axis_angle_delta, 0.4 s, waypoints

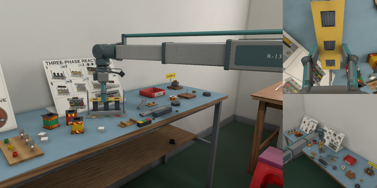R 899 221 93, 0 -1 -100, -82 57 -1, 51. Base. Camera 43 772 384, 70 -66 -26, -68 -73 1

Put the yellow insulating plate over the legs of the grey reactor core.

position: -0.1 0.0 -0.7; gripper: 3.8
base: 0.0 0.0 0.0
